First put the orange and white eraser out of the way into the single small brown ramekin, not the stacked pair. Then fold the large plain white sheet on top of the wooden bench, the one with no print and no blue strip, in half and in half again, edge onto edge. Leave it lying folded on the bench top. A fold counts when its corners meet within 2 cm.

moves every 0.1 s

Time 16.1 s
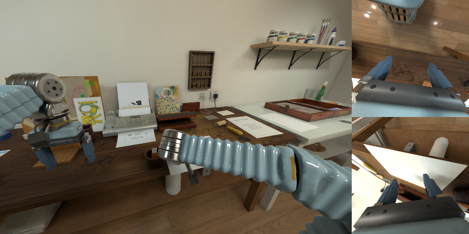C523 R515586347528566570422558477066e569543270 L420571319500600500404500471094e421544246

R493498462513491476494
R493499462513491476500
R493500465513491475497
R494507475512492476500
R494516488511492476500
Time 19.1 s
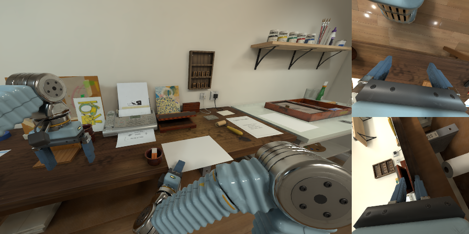C523 R506597343533511594484598495025e550542284 L420571319500600500404500471094e421544246

R501499500501500500492
hold
R500499500500500500493
hold
R501498499500500500496
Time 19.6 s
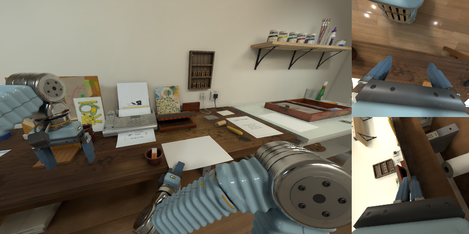C523 R506597344533510594484599495006e550542284 L420571319500600500404500471094e421544246

hold
R501499499500500500497
hold
hold
hold
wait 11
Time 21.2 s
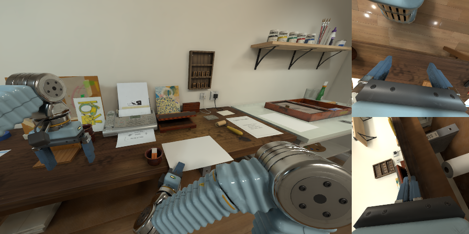C523 R507597344533510594484599495006e550542284 L420571319500600500404500471094e421544246

hold
hold
hold
hold
hold
hold
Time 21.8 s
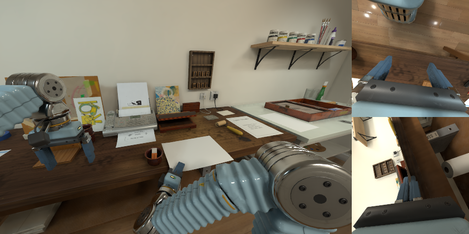C523 R507597344533510594484599495006e550542284 L420571319500600500404500471094e421544246

hold
hold
hold
hold
hold
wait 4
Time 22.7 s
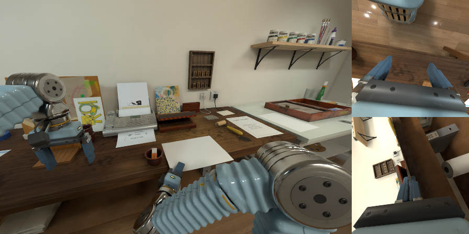C523 R507597344533510594484599495006e550542284 L420571319500600500404500471094e421544246

hold
hold
hold
hold
hold
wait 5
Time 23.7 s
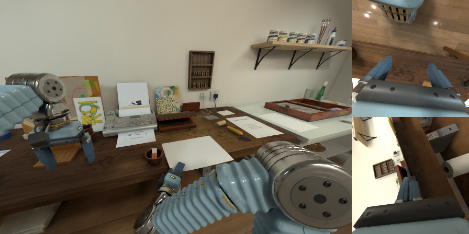C523 R507597344533510594484599495006e550542284 L420571319500600500404500471094e421544246

hold
hold
hold
hold
hold
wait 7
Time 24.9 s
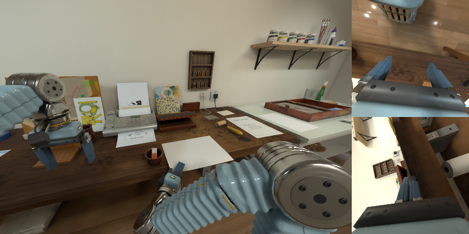C523 R507597344533510594484599495006e550542284 L420571319500600500404500471094e421544246

hold
hold
hold
hold
hold
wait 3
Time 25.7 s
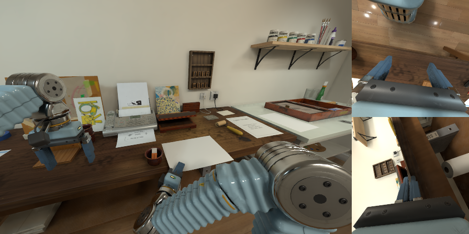C523 R507597344533510594484599495006e550542284 L420571319500600500404500471094e421544246

hold
hold
hold
hold
hold
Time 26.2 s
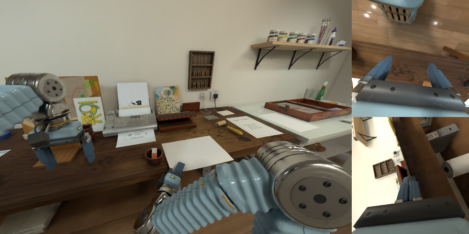C523 R507597344533510594484599495006e550542284 L420571319500600500404500471094e421544246

hold
hold
hold
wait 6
R501495500496500513500
R502491500493500525500 L503498501501501500500
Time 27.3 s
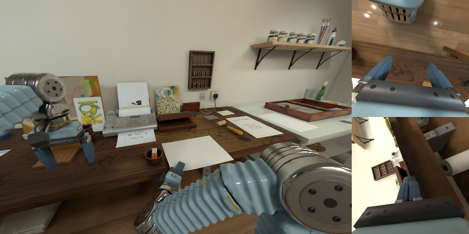C523 R507596344532517593474596492006e552542282 L420571319500600500404500471094e421544246

R503487499491500533500 L519497510506509497500
R504487500490500534500 L537497520511518494500
R505486501490500533500 L547497526513523493500
R506486501490500533500 L549496527514524493500
R506486501490500533500 L549496527515523492500
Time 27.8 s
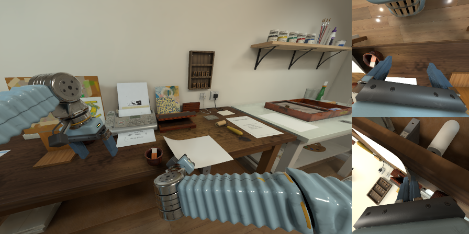C523 R509590344514546588427564478006e571544267 L438570330512598516401512503094e422544247

R507485501490500533500 L550495526515524492500
R509485501490499533500 L550495526515524492500
R510485502491499533500 L549495526515524492500
R511485502491500533500 L550495525515524492500
R511485503490500533500 L549495525514524492500
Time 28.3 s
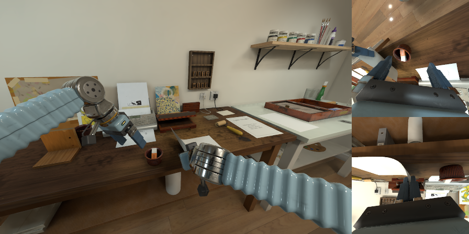C523 R513584346483560578405510472006e586551253 L463568343534589530413518546094e424544252

R513486503490500533500 L549495525514523491500
R514487503491500533500 L549495525515523491500
R515487503491500533500 L549494524515524491500
R516487504491500533500 L550494524515524492500
R518490505490499532500 L549495524514523492500
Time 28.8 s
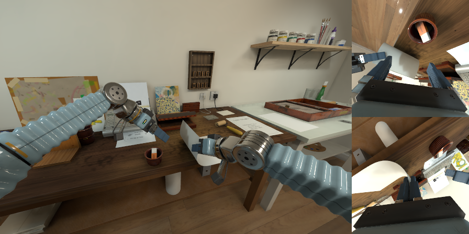C523 R520578348450553569415453475006e598560247 L487567355558576530441513580094e427548265

R520492505490499532500e534532505 L549495522514522492500
R522493505490500533500e536537507 L549497521513520493500
R523494506491500533500 L548499519511517494500
R526497507491500533500 L547503518508513495500
R530500508491500532500 L546506517506509496500
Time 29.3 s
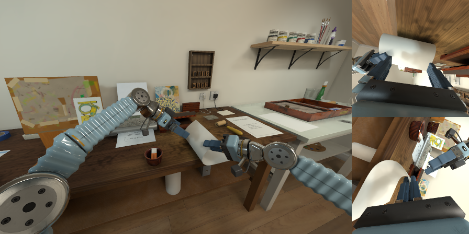C523 R533576352426528561456411486006e615579250 L511567366572565523468502595094e436556282

R533505508491500529500 L545509514504505497500
R535511509492500526500 L544510512
R537519510494500521500 L544512512
R534522510496500515500 L542513512500500500500
R522517506498500508500 L527519508499500502500
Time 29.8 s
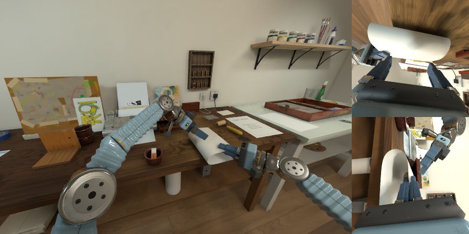C523 R550584357419505559491400497006e626605252 L532574372574564522472500596094e452564293

R509510502499500503500 L511524503499500504500
R502506499499500501500 L498525499499499505500
R501506499499500501500 L497524498499500505500
R501507499 L495521497499500505500
R500508499500500501500e502512502 L494519498499500504500
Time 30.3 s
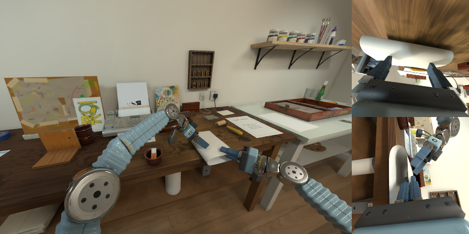C523 R551588357419504559494400498006e627610252 L532586372568570520471500596094e453566294

R500508499500500502500 L493517497499500504500
R500509500 L494517497499500503500
R501509499 L494517497499500503500
R500508499500500501500 L494515497499500503500
R500505499 L496510498
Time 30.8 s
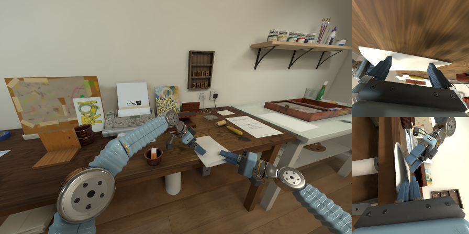C523 R552594357419502559496400498006e628616252 L530595372565574519471500596094e450565293

hold
L498501499500500501500
hold
hold
R500498499
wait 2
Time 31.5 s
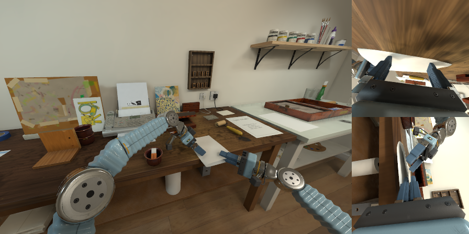C523 R552594357419502559496400499006e628616252 L530595372565574519471500596094e450564293

hold
hold
hold
hold
hold
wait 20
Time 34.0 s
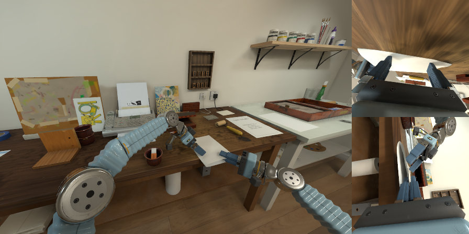C523 R552594357419502559496400499006e628616252 L530595372565574519471500596094e450564293

hold
hold
hold
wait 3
R500498499500501500504
hold
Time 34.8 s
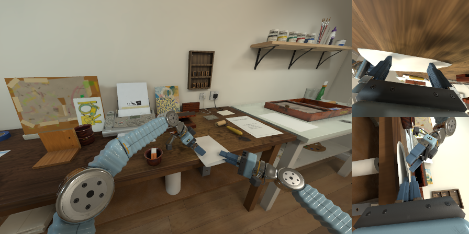C523 R552594357419502559496400499008e628616252 L530595372565574519471500596094e450564293

R500498499500500500511
hold
hold
hold
R501499494
R505499481
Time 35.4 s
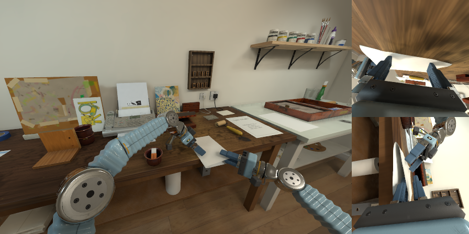C523 R552594357419502559497400499019e628616252 L530595372564574519471500596094e450565293

R508498470500500499500
R509496466500500498500
R507493470501498493511 L498496499
R504487481503496485500 L493484497
R501482492505494478520e497468507 L486472494500500501490
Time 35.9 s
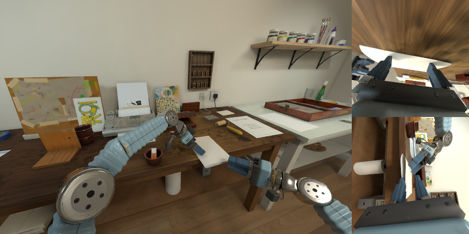C523 R556592344419509558487401497030e625615239 L529593372564574519471500596094e450564293

R499478498506494473500e496459516 L475467489499500504490
R498479503504494471509 L464470485498500508489
R497481507502497471500 L454474480497500511500
R496484513498501473503 L446476477496500513490
R494489520494506474500 L443477475495500514500
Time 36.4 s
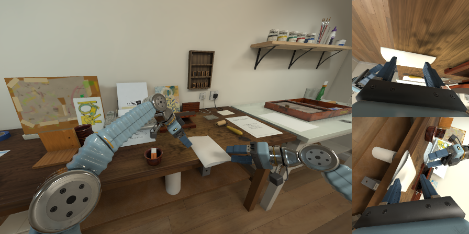C523 R555583346428544553444418491051e620590246 L510580364554583516471500596067e446559287

R493493527490511475503 L443478475495500515490
R492495530488514475500e454431524 L442478475495500516500
R492496531487516476504e448437529 L442478474496500516489
R492496531487517476500e443444534 L443477474496500515500
R492496531487517476503e439452539 L451480477496500513500
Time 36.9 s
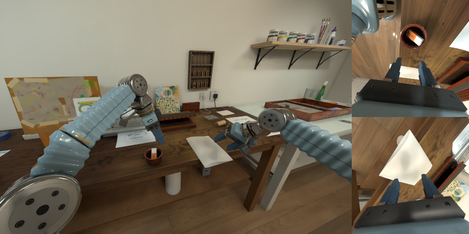C523 R552581361466578552416450521058e597558258 L482569352531594510471499596046e441554280

R492495530487517476500 L471488487
R493495529487516477504
R493495528488516477500 L498499498499500501500
R494500524489514480500
R495511516493510486500
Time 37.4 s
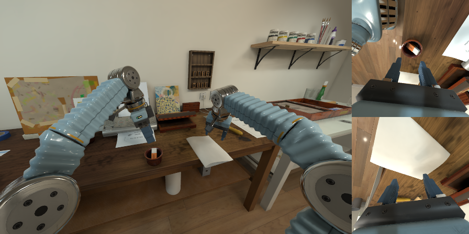C523 R548580375512593535414492550065e566544280 L475566349525597508471500596046e442554280

R498517508496506492500
R500511502499502496500
R500503500
hold
hold
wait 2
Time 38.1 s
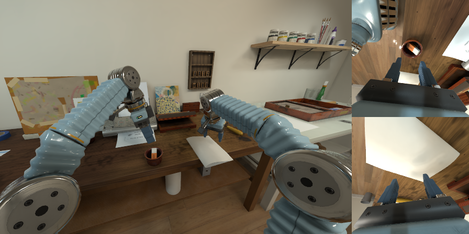C523 R548585377521593532416500555065e561544284 L475566348525597507471500596046e442554280

hold
L499498498
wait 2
L500498499
hold
R498502499
R497511498
R496520497
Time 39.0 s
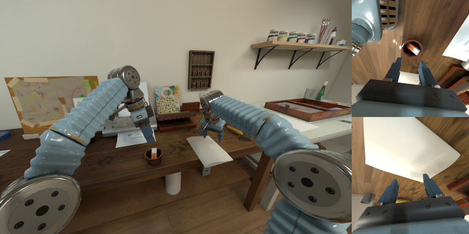C523 R547587377521593531416500555065e561544284 L475566348525597507471500596046e442554280

R496522497
R497519498
R498514498
R497510498500496500500
R490504497500486500500
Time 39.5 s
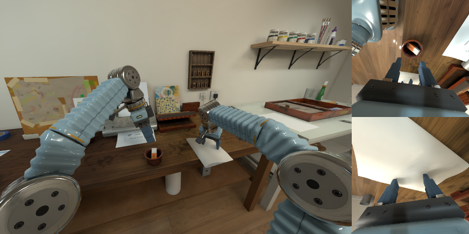C523 R546596377520593532415500553065e562544283 L475566348525597507471500596046e442554280

R484500495500477500500
R481501494500472500500
R481501493500471500500
R480501493499471500500
R480501493499471500500
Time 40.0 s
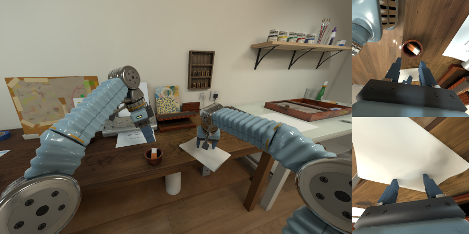C523 R539596375507592538401500517065e567544279 L475566349525597507471500596046e442554281

R480501493499471500500
R481501493500471500500
R480501492500471500500
R480501492500471500500
R480501491499471500500
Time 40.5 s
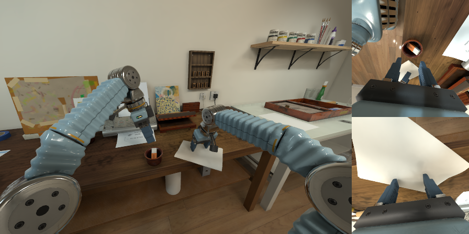C523 R529596371486592536407500464065e569545277 L475566349525597507471500596046e442554281

R481501491499471500500
R481501491500471500500
R481501491500471500500
R481501490500471500500
R483501491500475500500
